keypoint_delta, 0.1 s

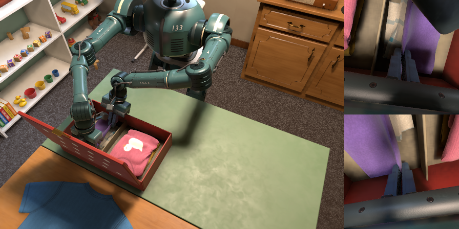R -330 902 516, -7 98 -17, 88 -2 -47, 5. L -264 899 646, -29 91 -29, -88 -14 45, 5. Base. Camera 946, -1 79 61, 100 1 0

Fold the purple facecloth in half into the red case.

R500500500492500504509500495 L500500500487498507513502493 B500500500
